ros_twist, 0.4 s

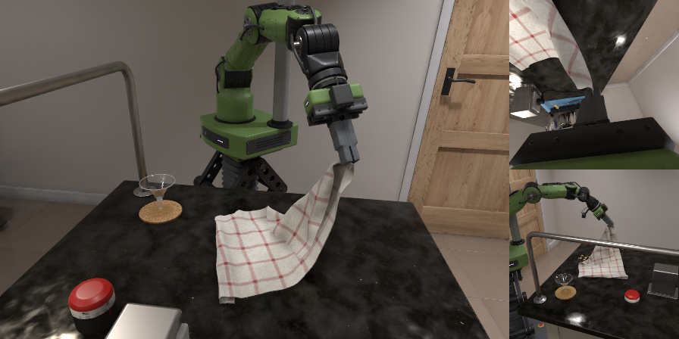R 227 652 1117, 19 61 -77, -90 43 12, 2. Camera 683 976 1340, -55 -72 -42, -79 61 1

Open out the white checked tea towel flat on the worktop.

twist: {linear: {x: -0.125, y: 0.058, z: 0.017}, angular: {x: 0.16, y: 0.02, z: 0.12}}
gripper: {position: 0.000}
